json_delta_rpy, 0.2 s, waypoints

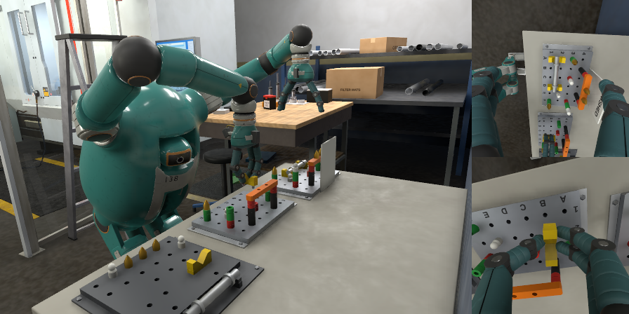R 419 -25 82, 0 -2 -100, 14 99 -2, 12, tips 0 -15 145, 12 14 147, -12 14 146. L 417 333 226, 0 0 -100, 100 -1 0, 126, tips 0 75 145, 12 -74 147, -12 -74 147. Base. Camera 908 -757 390, -56 78 -27, 82 57 -4

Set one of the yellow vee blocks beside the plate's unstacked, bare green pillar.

{"right": {"position": {"x": -6.2, "y": 25.1, "z": -21.1}, "rotation": {"roll": 0.2, "pitch": -0.2, "yaw": 6.5}, "grip": 0.00, "thumb": {"thumb_x": 0.0, "thumb_y": 7.5, "thumb_z": -3.1}, "index": {"index_x": 0.0, "index_y": -6.8, "index_z": -2.2}, "middle": {"middle_x": 0.0, "middle_y": -6.1, "middle_z": -2.3}}, "left": {"position": {"x": -0.3, "y": -0.5, "z": 0.8}, "rotation": {"roll": 0.0, "pitch": 0.1, "yaw": -0.8}}, "base": {"forward": 0.1, "left": 0.4, "turn_left": 0.0}}
